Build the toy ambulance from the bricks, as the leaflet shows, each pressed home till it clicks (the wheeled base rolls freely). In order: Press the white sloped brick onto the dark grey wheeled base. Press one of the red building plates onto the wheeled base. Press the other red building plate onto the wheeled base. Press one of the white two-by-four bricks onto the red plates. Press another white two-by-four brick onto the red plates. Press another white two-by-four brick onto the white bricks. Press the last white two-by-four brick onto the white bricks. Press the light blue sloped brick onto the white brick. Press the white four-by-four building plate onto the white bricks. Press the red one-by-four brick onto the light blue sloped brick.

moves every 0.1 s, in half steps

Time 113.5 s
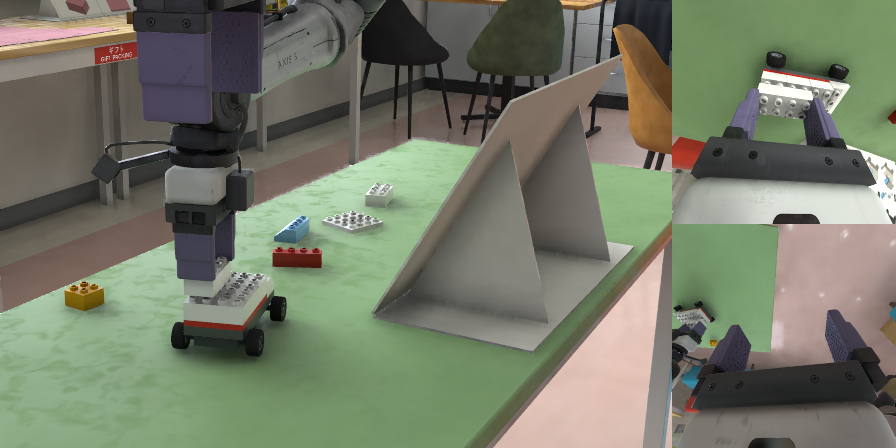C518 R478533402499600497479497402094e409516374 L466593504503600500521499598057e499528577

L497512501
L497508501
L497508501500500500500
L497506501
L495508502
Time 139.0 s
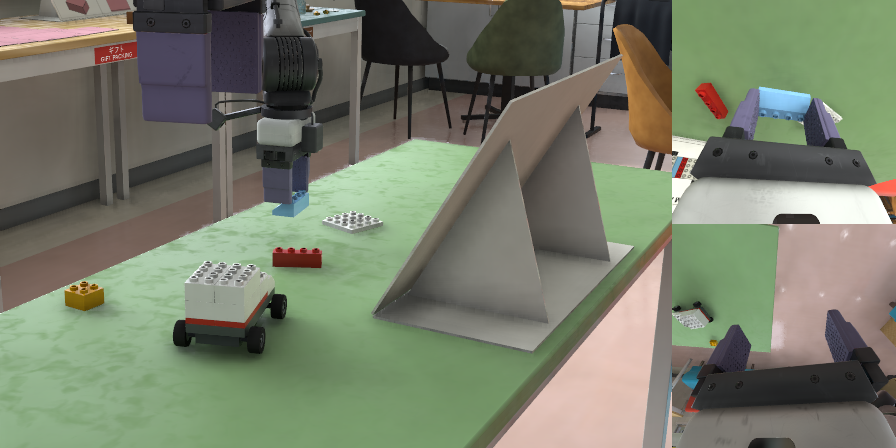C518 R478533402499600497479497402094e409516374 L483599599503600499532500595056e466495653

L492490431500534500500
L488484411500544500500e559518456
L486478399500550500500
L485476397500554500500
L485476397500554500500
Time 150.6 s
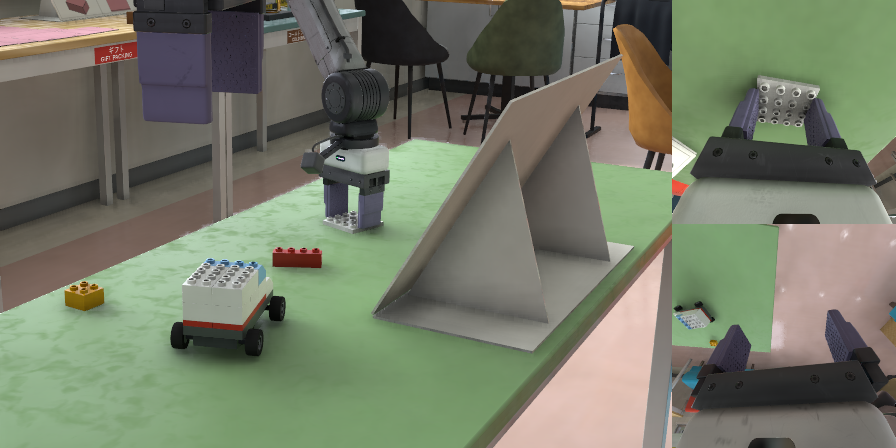C518 R478533402499600497479497402094e409516374 L506612615501600502432499574058e469502649

hold
hold
hold
hold
hold
L498502499
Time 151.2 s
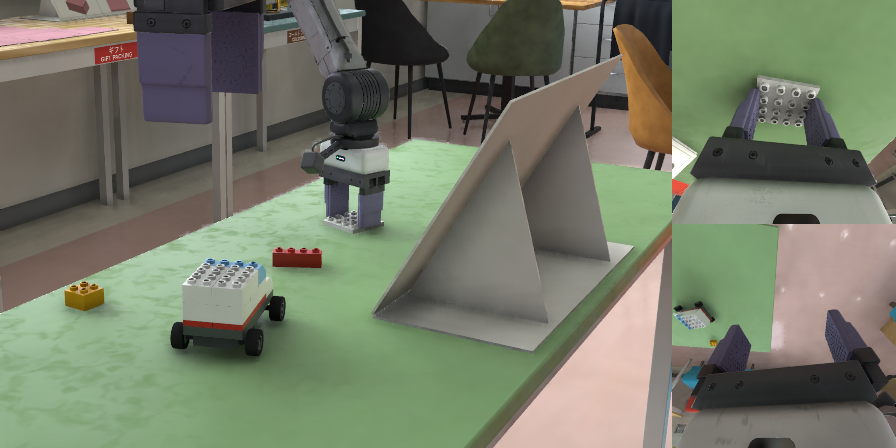C518 R478533402499600497479497402094e409516374 L507612615502600502433499574057e469502649

L500492500
L500480500e499484506
L501470503
L501466503
L500468500
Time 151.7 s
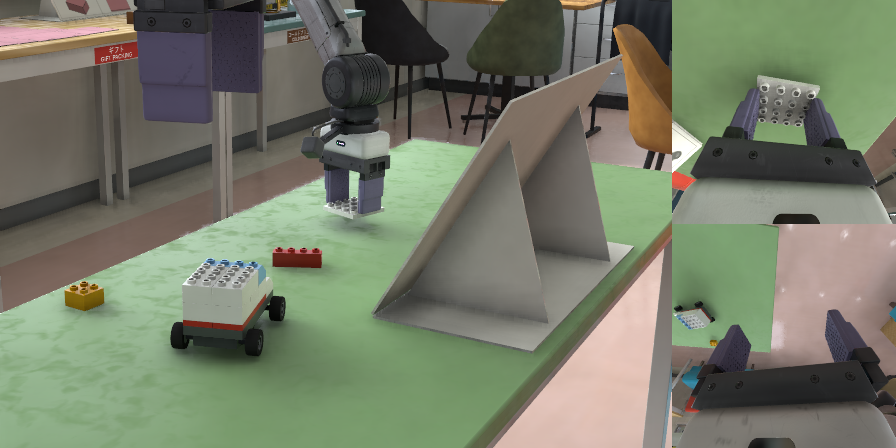C518 R478533402500600497479497402094e409516374 L507606615502600502433500574057e468499651

L500474500
L500484500
L500492500
hold
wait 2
L498498490500498500500
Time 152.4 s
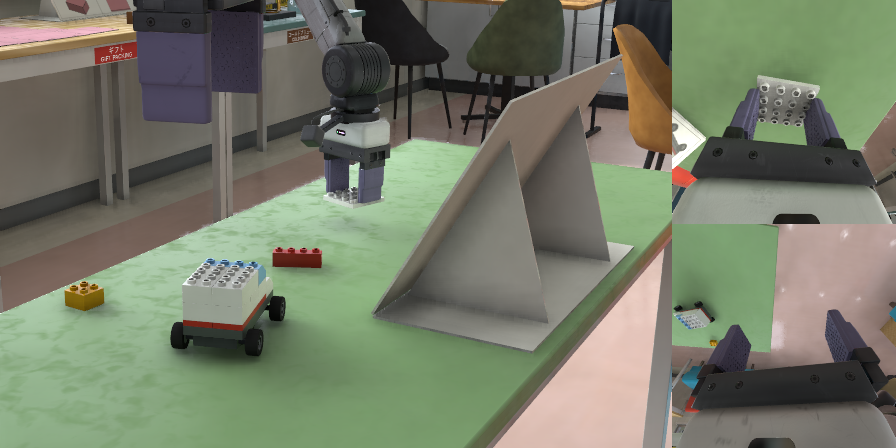C518 R478533402499600497479497402094e409516374 L507603615501600502433499574057e466496653

L493496477500496500500
L486492454500492500500
L479490434500490500500
L474486416500486500500
L469484403500484500500
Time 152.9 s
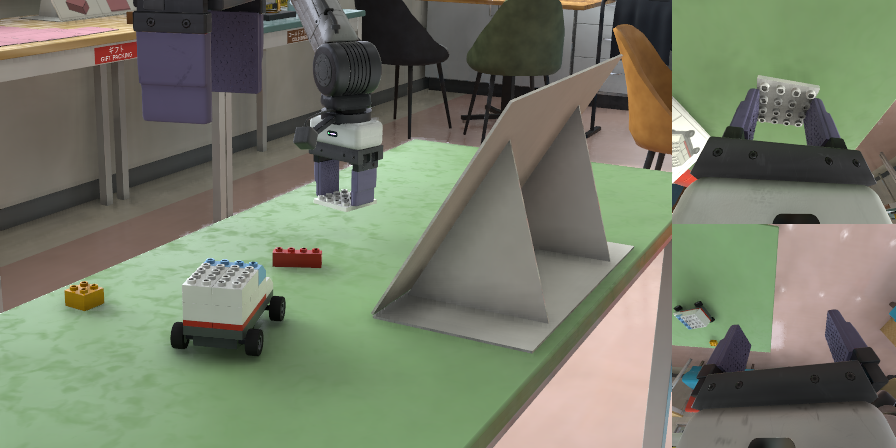C518 R478533402499600497479497402094e409516374 L503601602502600502427499569057e469499651

L465484397500484500500
L467486393499484502500e541526463
L467488393499484502500
L469488394500484500500
L468484396500484500500
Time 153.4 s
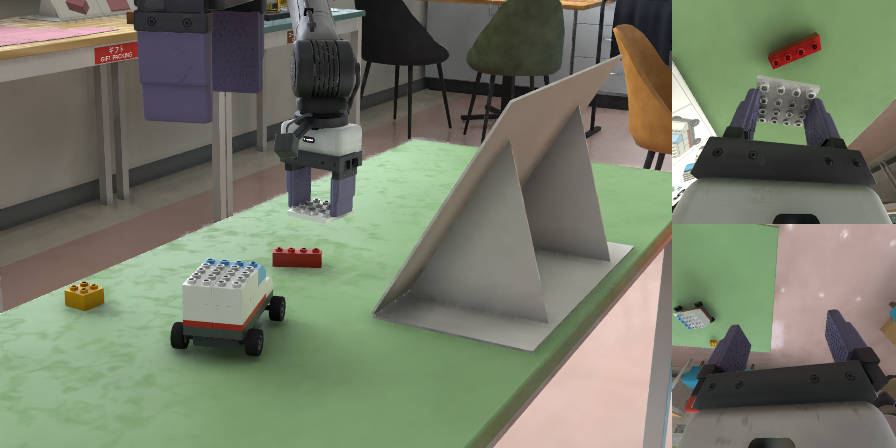C518 R478533402499600497479497402094e409516374 L494597575501600503418499557057e478507641

L470476396500484500500
L469472398500484500500
L467470402499484502500
L466470401499484502500e539534428
L465472398500484500500e539538419
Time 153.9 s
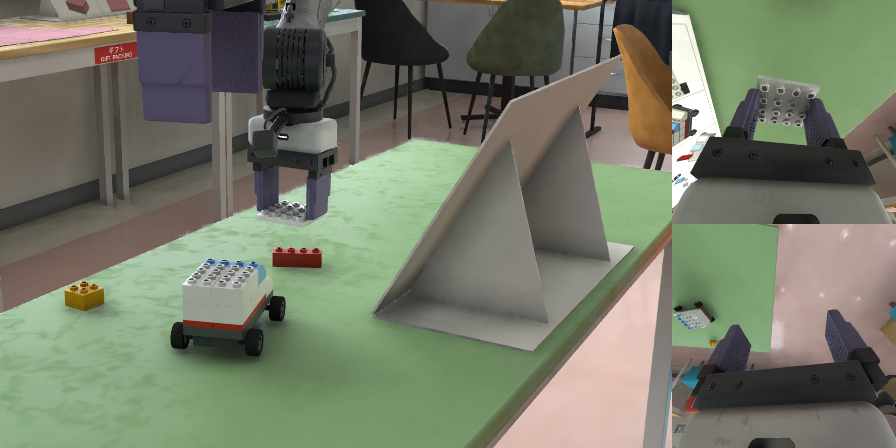C518 R478533402499600497479497402094e409516374 L485590548500600503410499544057e488517625

L464478396500484500500e534542410
L461488397500484500500e527546407
L464494400500484500500e520546402
L468498400498484499500e515544399
L472498402498484499500
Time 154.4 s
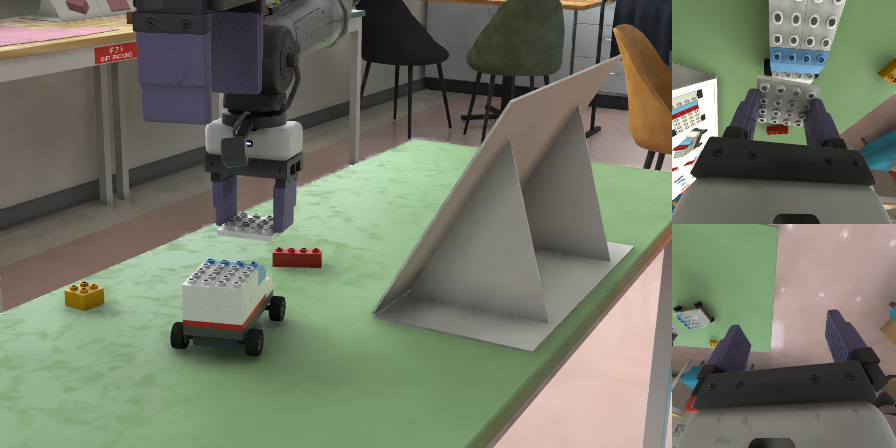C518 R478533402499600497479497402094e409516374 L476587522500600503405499531057e495528600

L472498406500486500500
L474504422500488500500
L478510442500490500500
L486516467
L493518486
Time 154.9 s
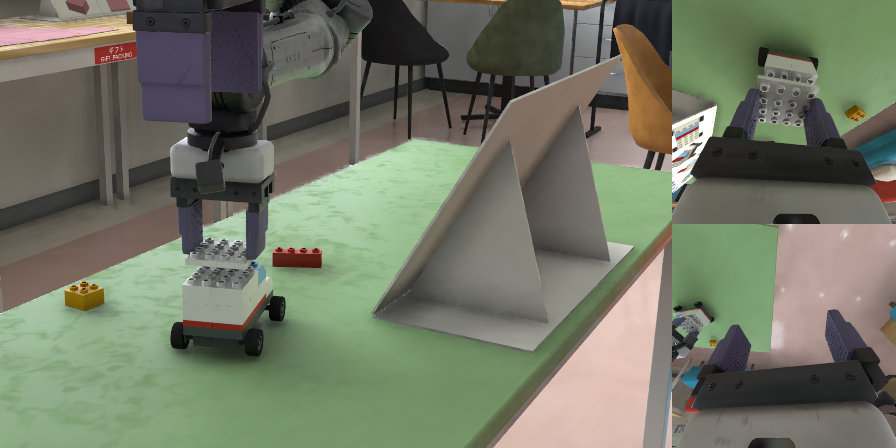C518 R478533402499600497479497402094e409516374 L470588504500600503402499521057e494536581

L496516498
L499510502
L499504502500498500500
hold
L500500500
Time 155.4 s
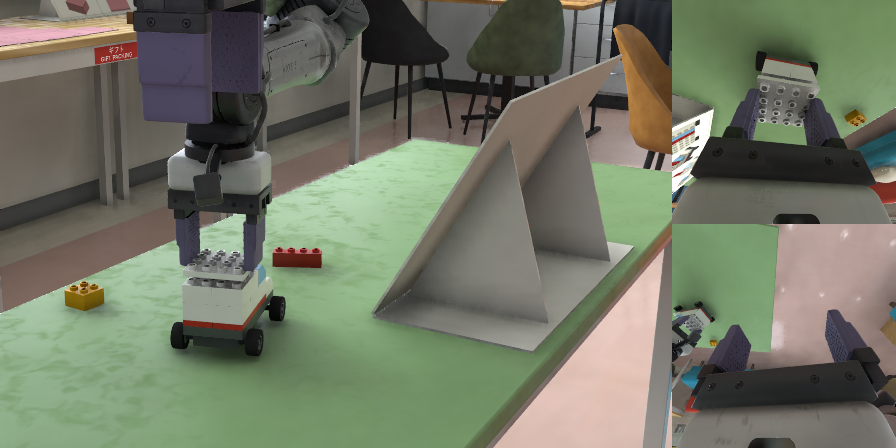C518 R478533402499600497479497402094e409516374 L470591503500600503402499520057e493537581

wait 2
L499506502500502500500
L499512502
L499512502
L499508502
L497508503
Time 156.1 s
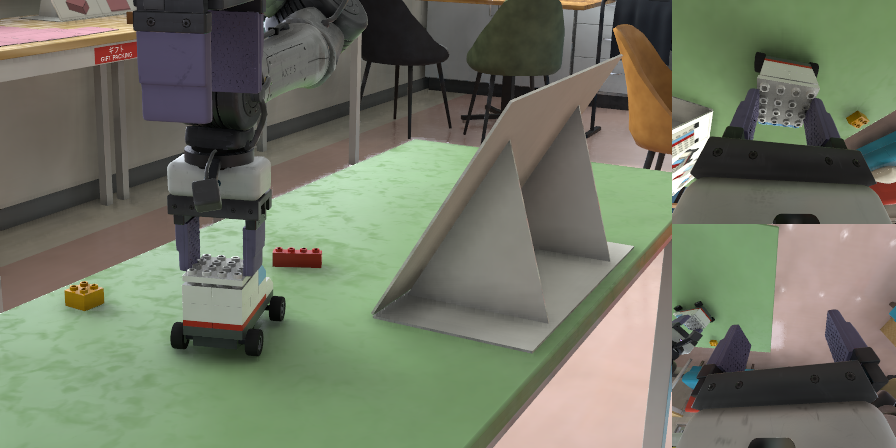C518 R478533402500600497479497402094e409516374 L470592504500600503402499521057e492537581

L494508504
L491508505
L489510504
L492516503
L495522502
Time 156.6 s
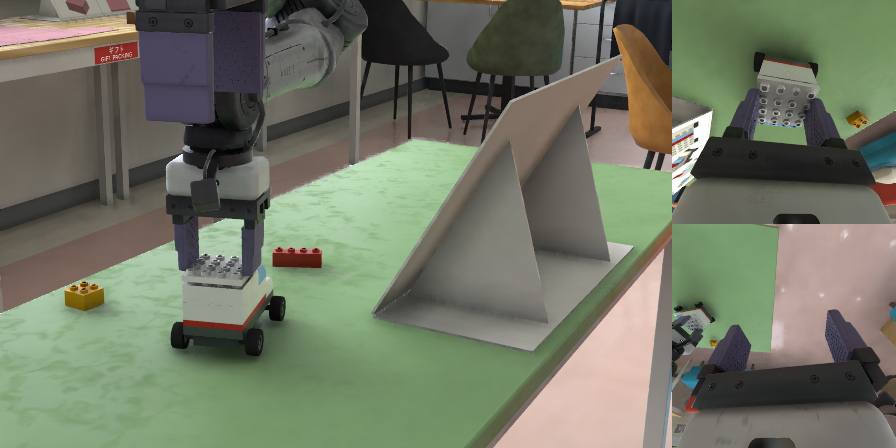C518 R478533402500600497479497402094e409516374 L469592504500600503402500521057e492538581

L497528503
L496534505
L496540505497500501500
L497546507497500503500
L499546508496500505500
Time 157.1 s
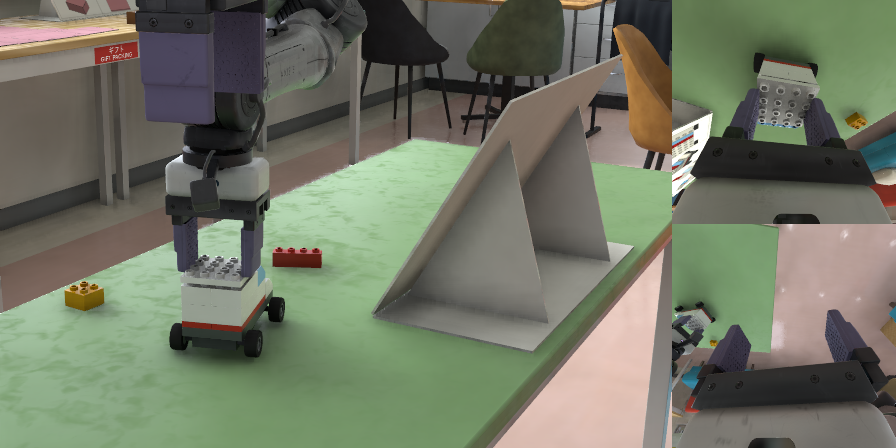C518 R478533402500600497479497402094e409516374 L469592503500600502402499521057e492538581

L499546508495500506500
R497500501 L497500501500500500500
hold
L497502497
hold
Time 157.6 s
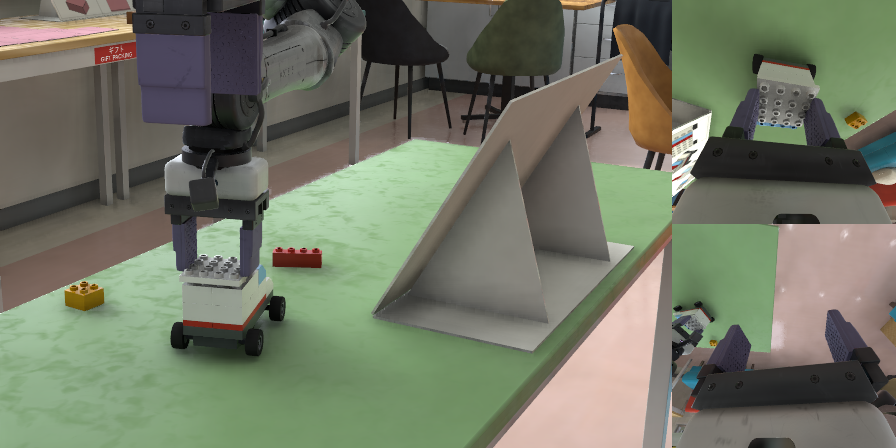C518 R478533402500600497479497402094e409516374 L469592503500600502402499521057e492538581

hold
hold
hold
L499502502
L499504502
L499500502
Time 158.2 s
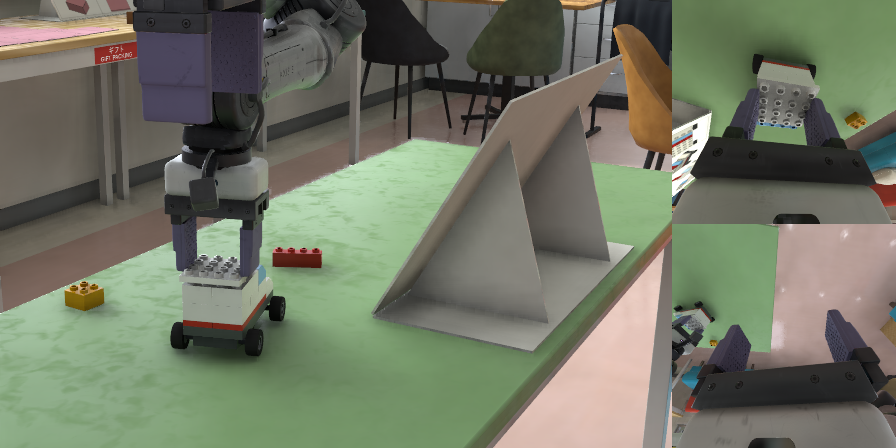C518 R478533402500600497479497402094e409516374 L469592503500600502402499521057e492538582

L499494502
L499488502
L499486502
L500494500
L500502500
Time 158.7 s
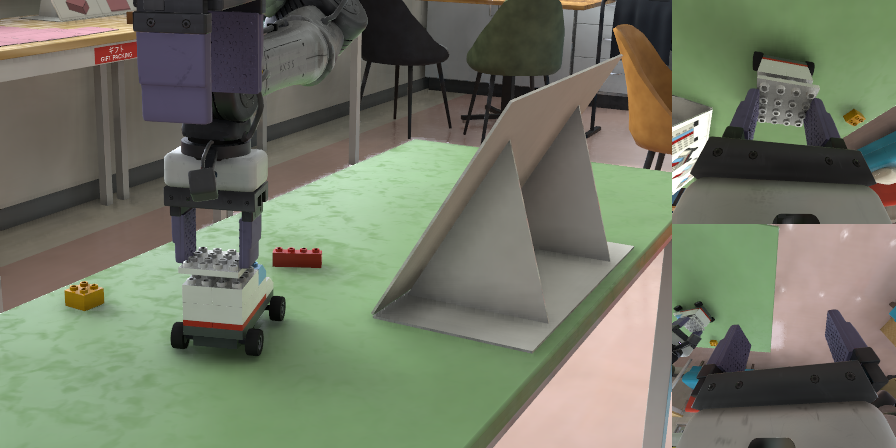C518 R478533402499600497479497402094e409516374 L469590504499600501402499521057e492537582

hold
L500502500
hold
hold
L501508503
L505514504
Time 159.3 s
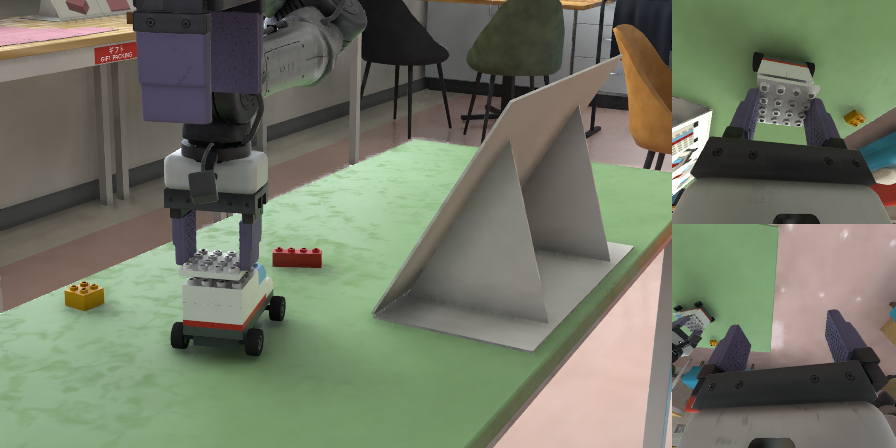C518 R478533402499600497479497402094e409516374 L469591504499600501402499521057e492537582

L505514504
L500510500
hold
L496508500
L493510501
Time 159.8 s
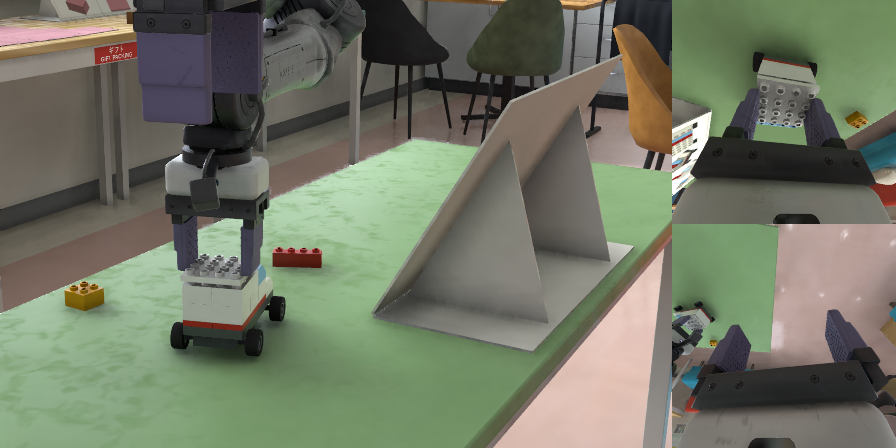C518 R478533402500600497479497402094e409516374 L469592504500600502402500521057e492538582

L490510502
L493516501
L496522500
L498528504
L500534504
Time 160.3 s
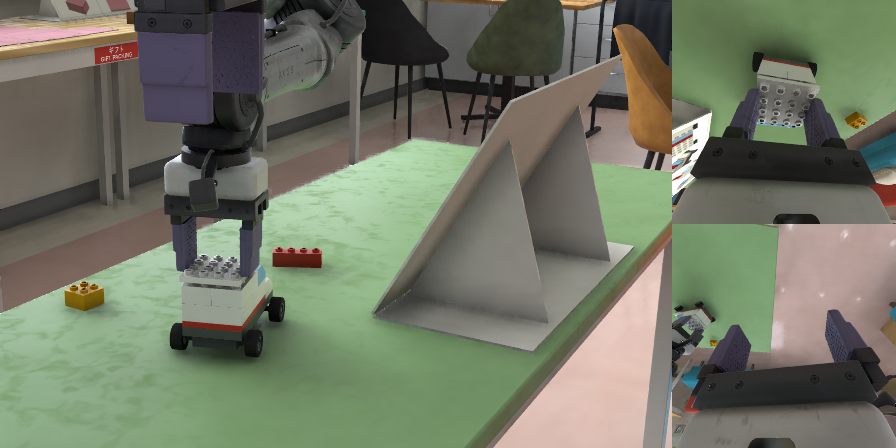C518 R478533402500600497479497402094e409516374 L469592503500600502402499521057e492538582

L499540506497500501500
L499546506495500502500
L499546506493500506500
L497500501500500500500
hold
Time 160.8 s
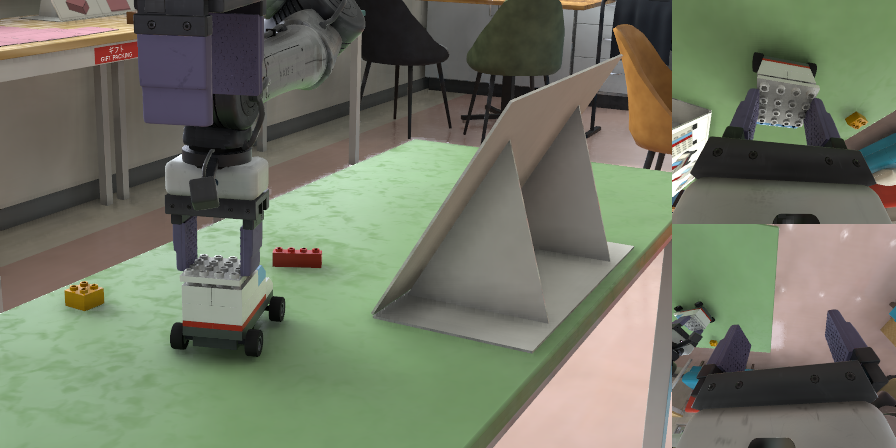C518 R478534402499600497479497402094e409516374 L469592504500600501402499521057e492538582

R500498500
hold
hold
hold
hold
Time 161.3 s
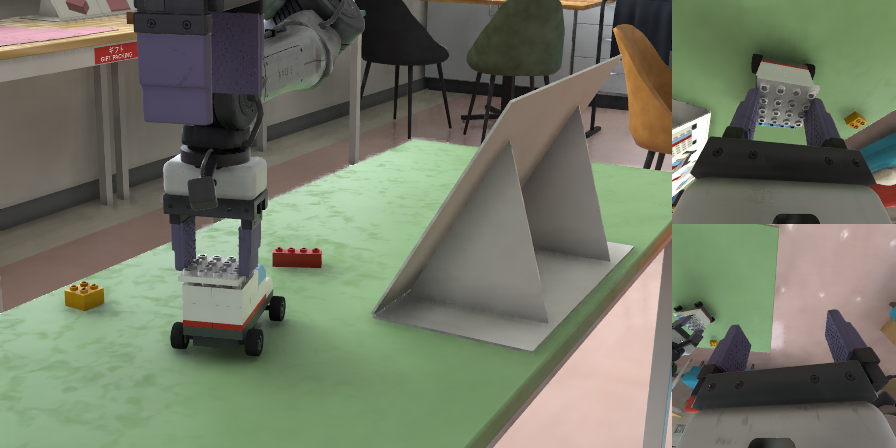C518 R478533402500600497479497402094e409516374 L469592503499600501402499521057e492538582

hold
hold
L500502500
hold
L500498500
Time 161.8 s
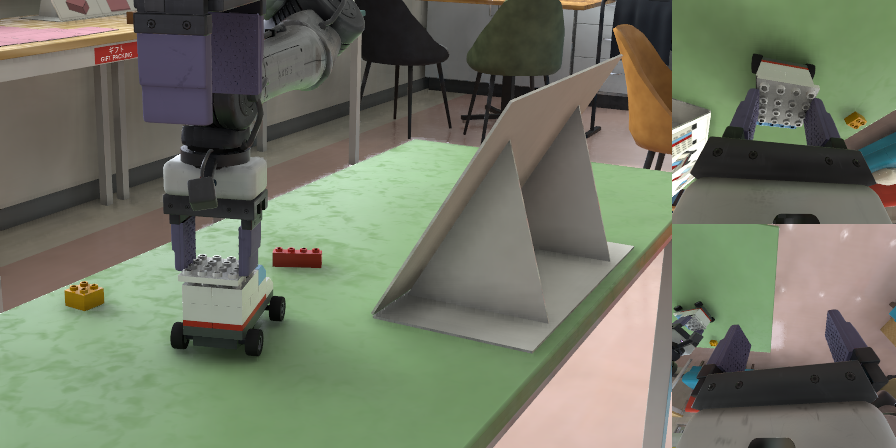C518 R478533402499600497479497402094e409516374 L469592503500600501402499521057e491538582

L500492500
L502486501
L501486503
R500500500
L498502499
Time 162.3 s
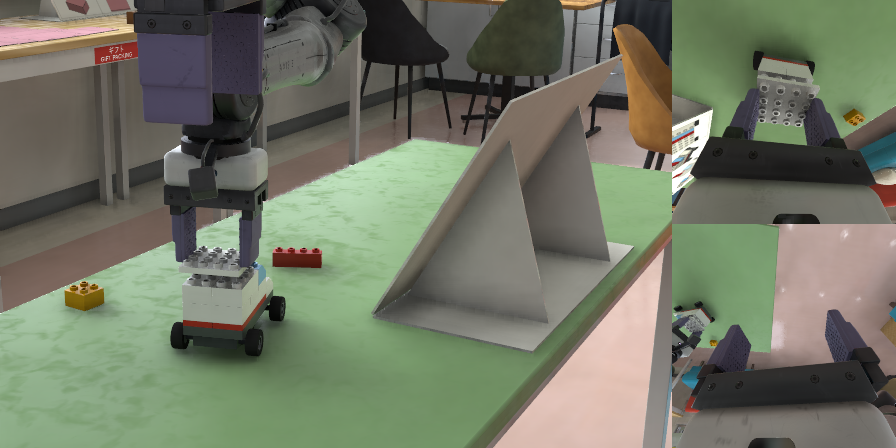C518 R478533402500600497479497402094e409516374 L469590504500600501402499521057e492537582

L498504499
hold
hold
L505508502
L509516504
L506516505500498500500
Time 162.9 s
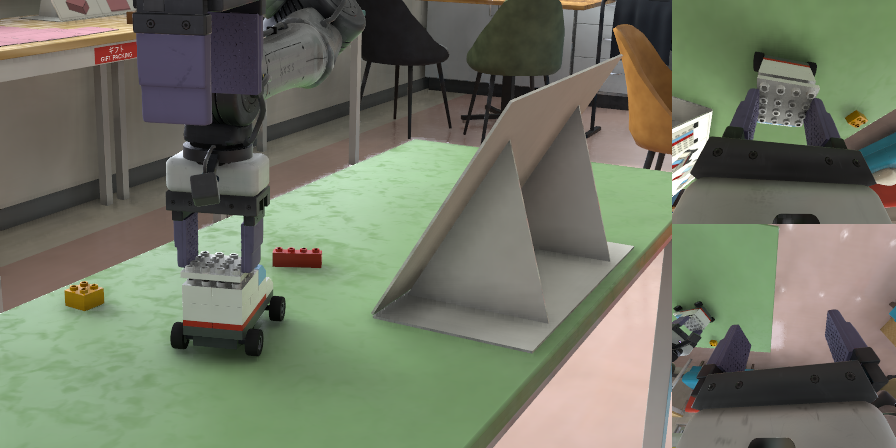C518 R478533402499600497479497402094e409516374 L470592504500600501402499521057e492538583

hold
L499506502
L496506500
L493506501
L492508503
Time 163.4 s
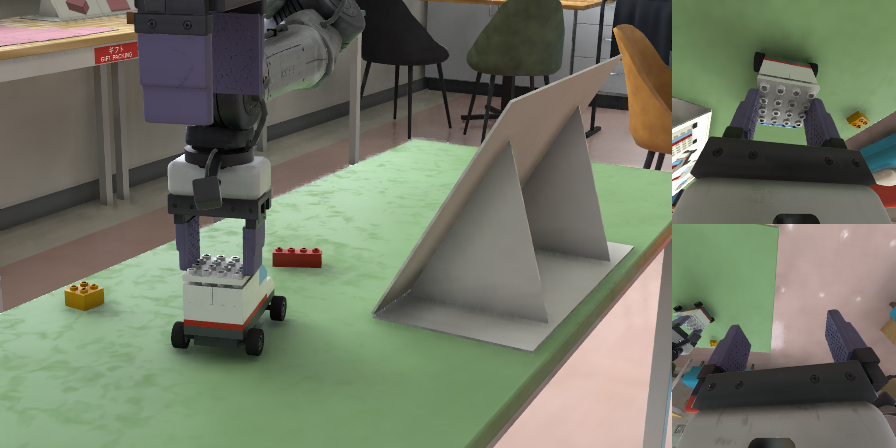C518 R478533402500600497479497402094e409516374 L470592504500600501402500521057e491538583

L495514502
L497522501
L497528501
L498534504
L498538505497500501500
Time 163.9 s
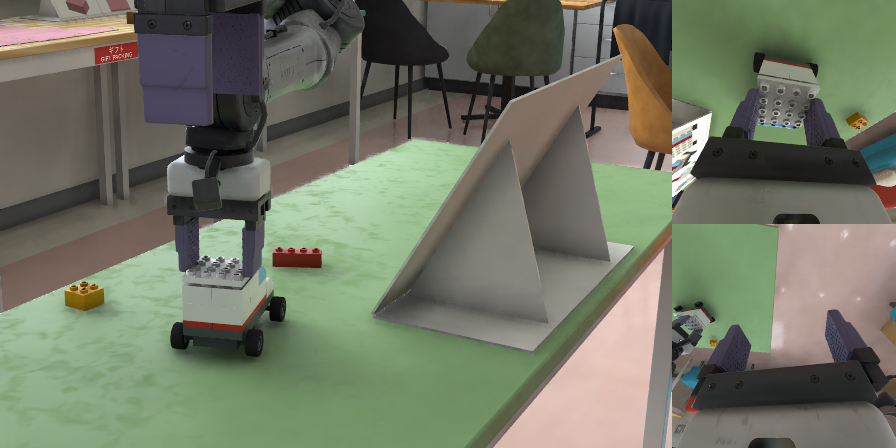C518 R478533402500600497479497402094e409516374 L469593504500600501402499521057e491538583

R497500501 L499542506497500501500
L498540505497500503500
L498540505496500505500
L498540505495500502500
L498540505495500496500
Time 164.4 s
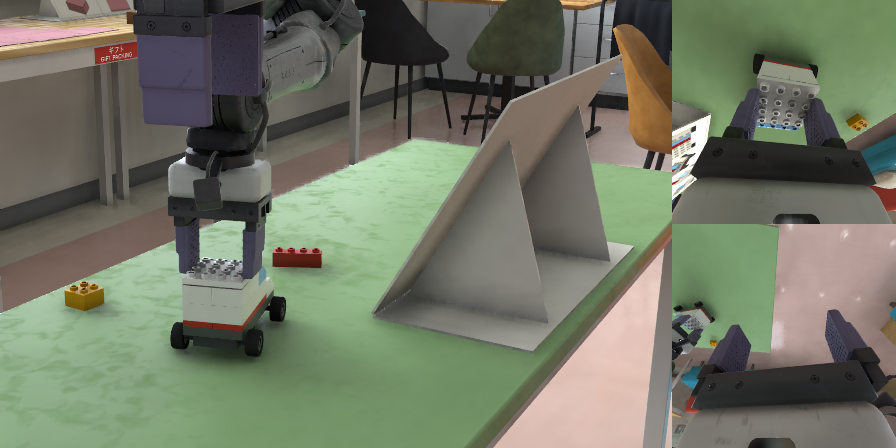C518 R478534402500600497479497402094e408516374 L470593504499600499402499521057e491538584

L498540504503500493500
L498540504512500492500
L498540504512500499500
L499536508506500505500
L500528511501500503500
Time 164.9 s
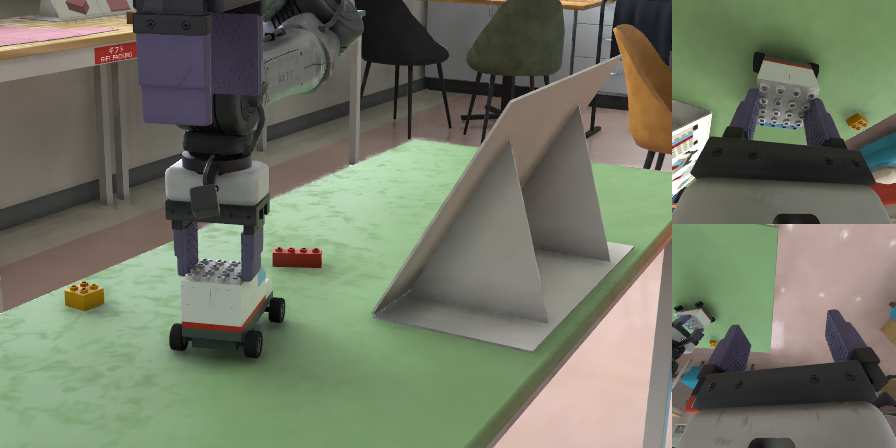C518 R478533402500600497479497402094e409516374 L469593503500600503402500521057e491539581

L500518511496500500500
L499512506
L498506504
L497506501
hold
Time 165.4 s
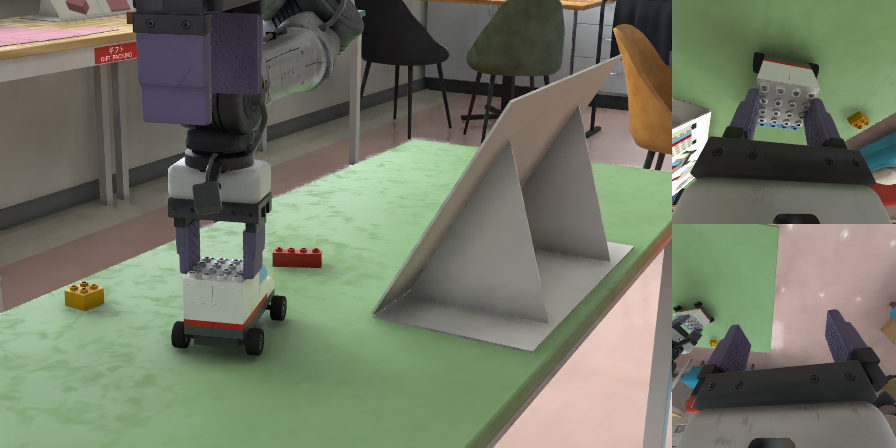C518 R478533402500600497479497402094e409516374 L470593504500600502402499521057e491539583

hold
hold
L498506499497500501514
L498506499497500501508
hold
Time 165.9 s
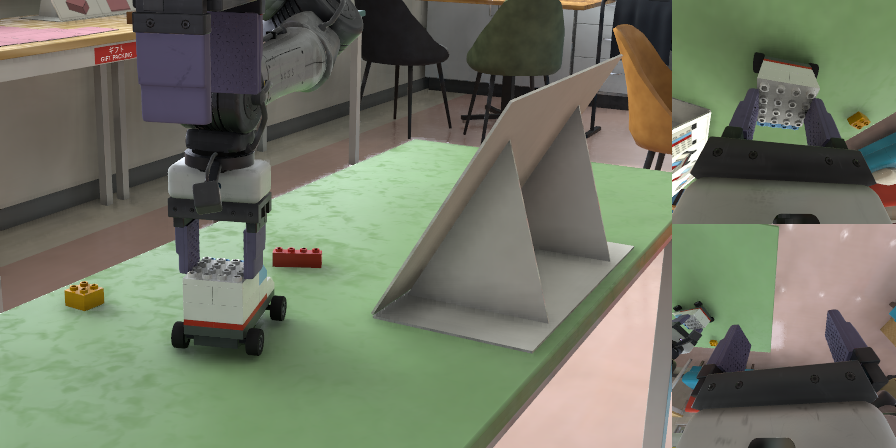C518 R478533403500600497479497402094e409516374 L470593504500600502402499521063e491539583

hold
L497506501
L495500502
L496492505
L500484515498498499500
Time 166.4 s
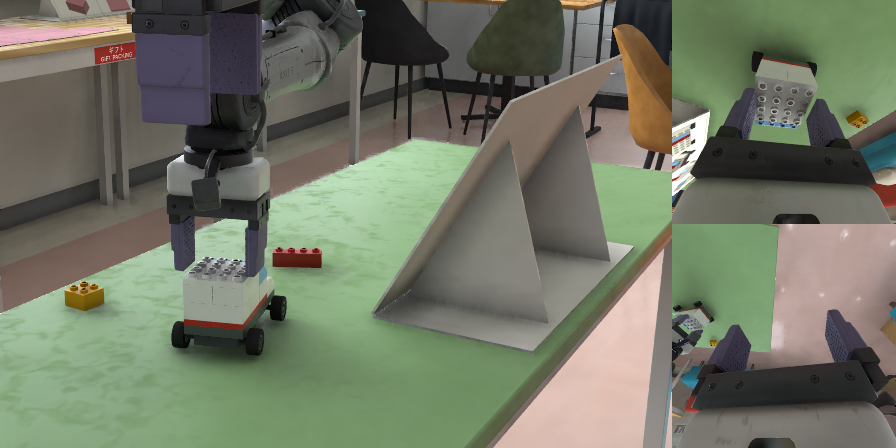C518 R477533402499600497479497402094e409516374 L469592505499600501402499521065e491539584

L507480529500496500511
L516480553500496500500
L522484573500494500500e506468575
L527492591500494500500
L527500600503492499500
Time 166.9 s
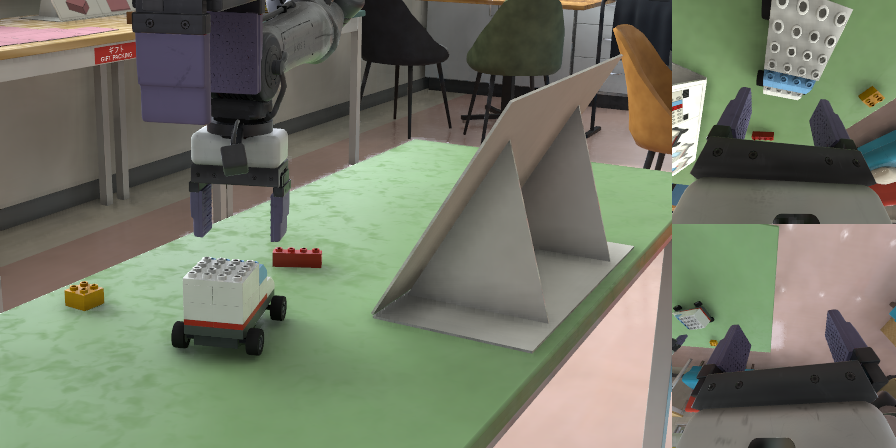C518 R478533403500600497479497402094e409516374 L474588522499600501401499516076e492532599

L527504605503492499500
L528504603500492500500
L530510604500492500500
L532518604502492501500
L530530604502492501500
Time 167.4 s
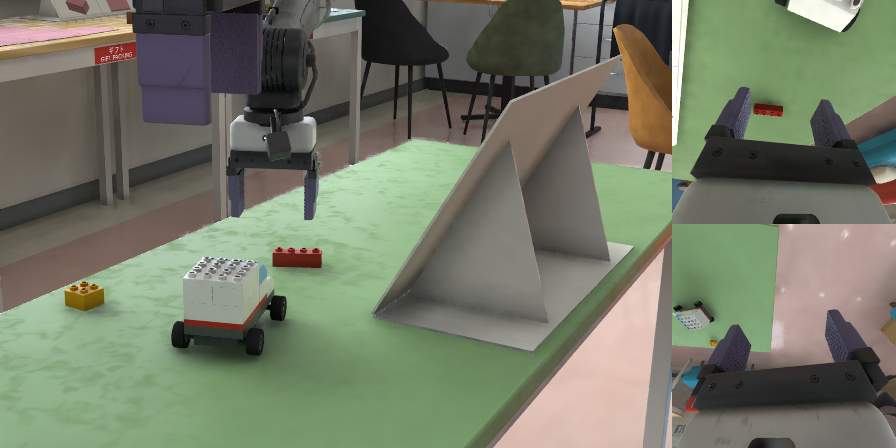C518 R478533403500600498479497402094e409516374 L482591550499600502400499509076e484522626

L530538599500492500500
L525546586500492500500
L521550571
L512546547503496499500e486494516
L507540529
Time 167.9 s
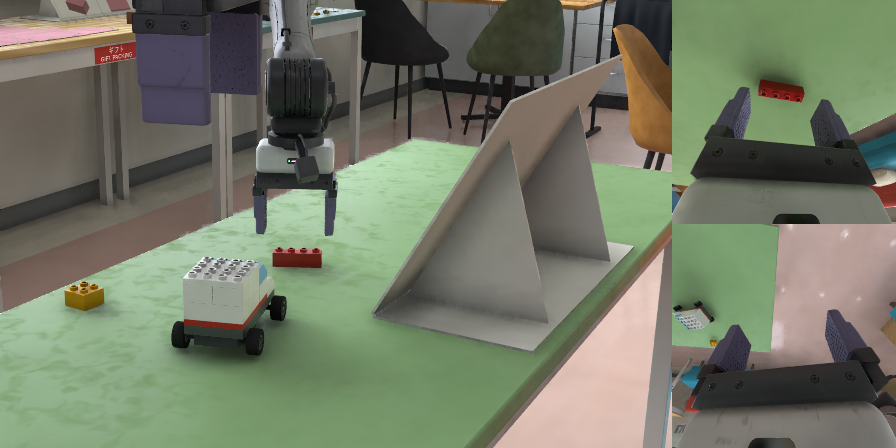C518 R478533403499600497479497402094e409516374 L487602568499600502400499504076e475516638

L501530512
L500526504
L500518500
L500510500
L500504500
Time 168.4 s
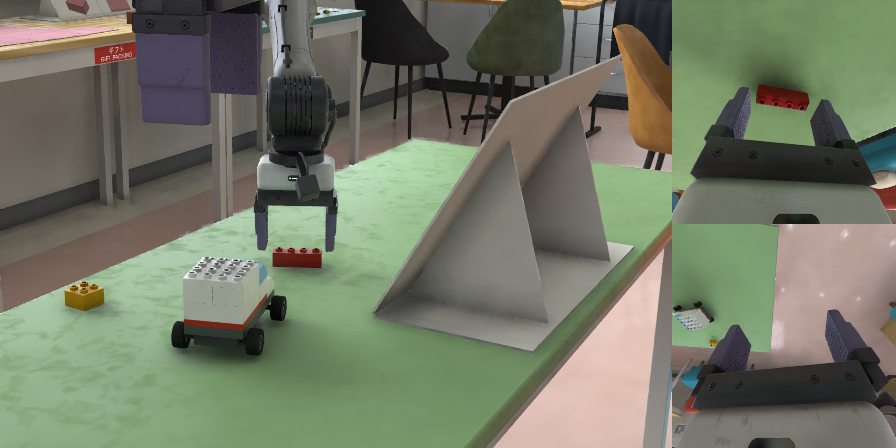C518 R478533402499600497479497402094e409516374 L487608569500600503400499503076e475518637

hold
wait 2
L502500501500502500500
L502502501500504500500
L502504501
L501506498
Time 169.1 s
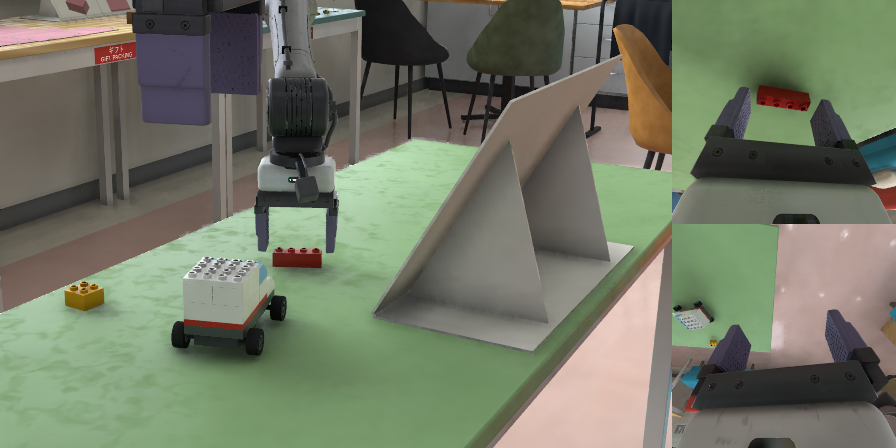C518 R478533403499600497479497402094e409516374 L487608569500600503400499505076e475519637

L501504498
hold
L502500501
L502500501500500500482
hold
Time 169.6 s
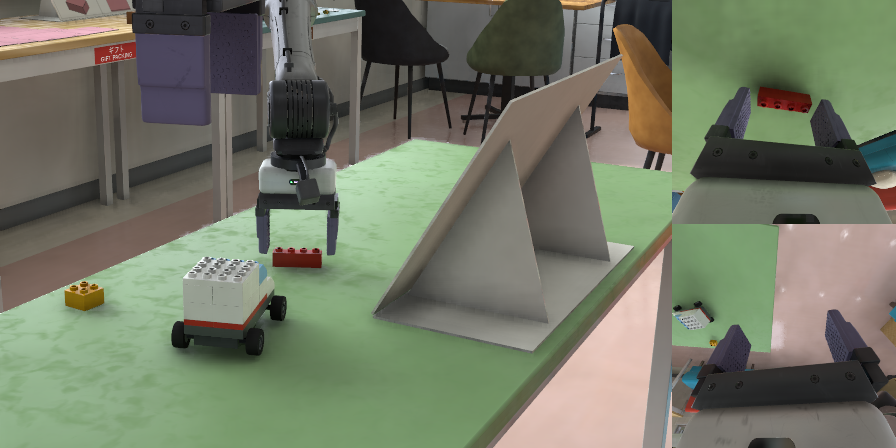C518 R478533403499600497479497402094e409516374 L488609569500600503400499505076e475519637

hold
hold
hold
hold
L500502500
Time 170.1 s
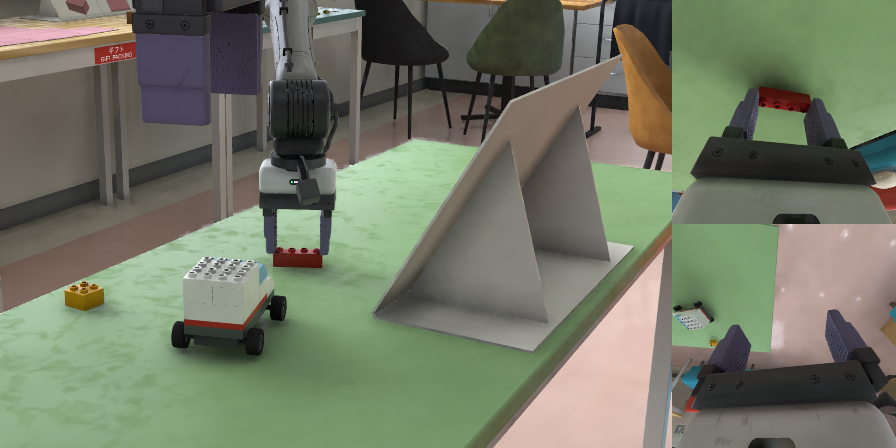C518 R478533403499600497479497402094e409516374 L488609569500600503400499505058e475519637

L500506500
L500506500
L498506499
L498506499500500500489
hold
hold
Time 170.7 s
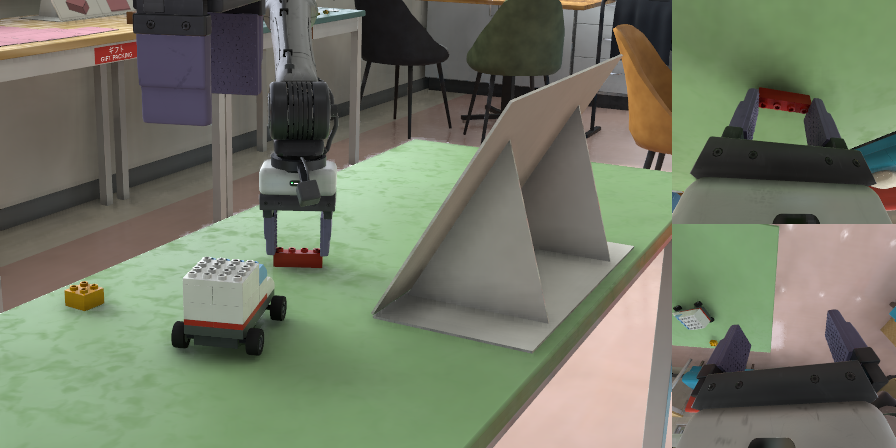C518 R478533403500600497479497402094e409516374 L488609569500600503400499505057e475519637

hold
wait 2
L498500499
L500490500
L500480500
L502472501
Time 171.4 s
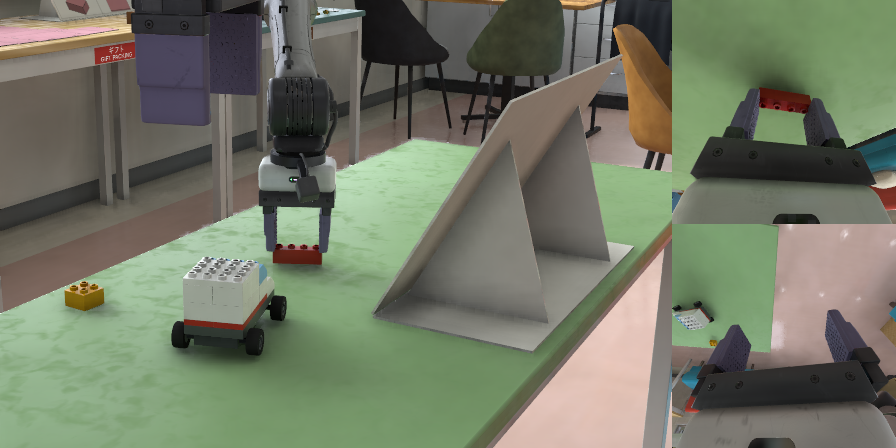C518 R478533402499600497479497402094e409516374 L488607569500600503400499505056e475518637

L502468501
L500468500
L500474500
L500482500
hold
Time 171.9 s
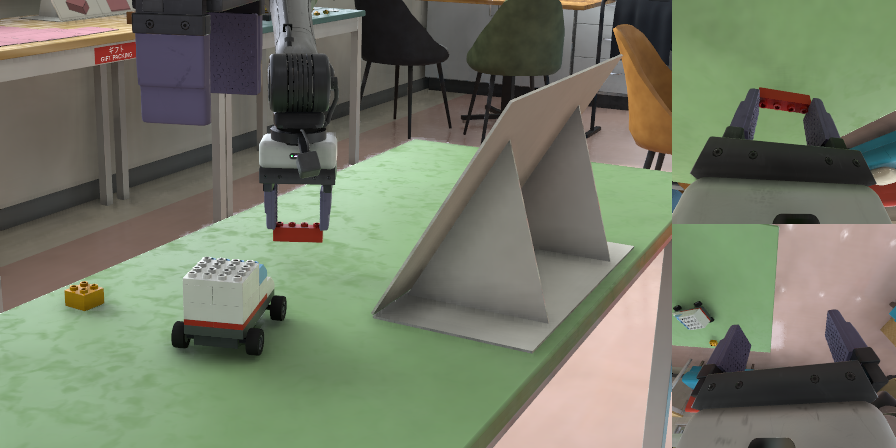C518 R478533403499600497479497402094e409516374 L488600569500600503400499505056e475515640

L500496500
hold
L500500500
hold
L498496495
L496488489500502500500
